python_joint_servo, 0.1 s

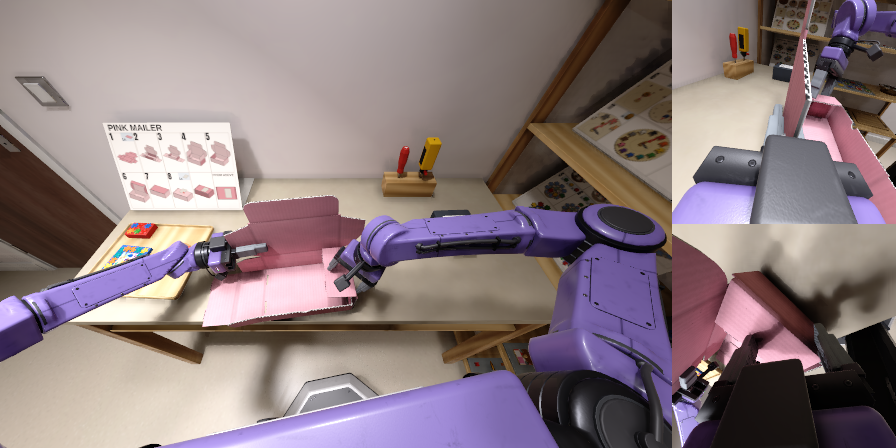R joints 95 55 78 135 -82 -75 145, 387 -86 85, 19 29 -94, -64 -69 -34, 82. L joints 88 60 62 97 34 -63 -111, 491 120 128, 5 -100 -2, -100 -5 -3, 7. Torso joints 705. Base. Camera 126 -13 617, 63 -11 -77, -17 -99 0
right.servo_j([1.649, 0.960, 1.357, 2.350, -1.425, -1.308, 2.533])
right.gripper.move(0.082)
left.servo_j([1.529, 1.054, 1.087, 1.696, 0.591, -1.105, -1.936])
left.gripper.move(0.007)
torso.move(0.705)
base.move(0.000, 0.000, 0.000)

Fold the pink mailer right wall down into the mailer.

right.servo_j([1.646, 0.980, 1.356, 2.371, -1.412, -1.290, 2.527])
right.gripper.move(0.087)
left.servo_j([1.531, 1.052, 1.080, 1.697, 0.584, -1.096, -1.930])
left.gripper.move(0.000)
